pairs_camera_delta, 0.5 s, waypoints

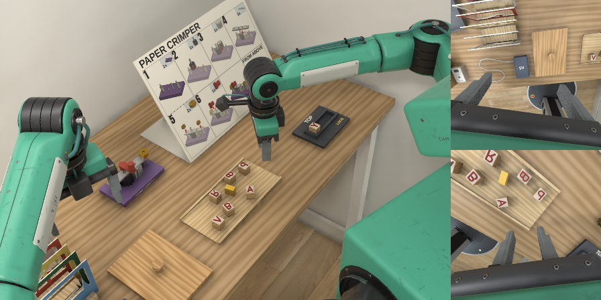R 93 -1 1283, 7 72 70, -13 -69 72, 36. L -243 107 944, 7 72 69, 82 -43 37, 110. Camera 1013, -6 -72 -70

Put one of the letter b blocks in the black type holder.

R: position x=-79 y=+84 z=-39 rotation rx=-1.3 ry=-16.0 rz=-15.7 | L: position x=+0 y=+0 z=+0 rotation rx=+0.0 ry=-0.1 rz=+0.1
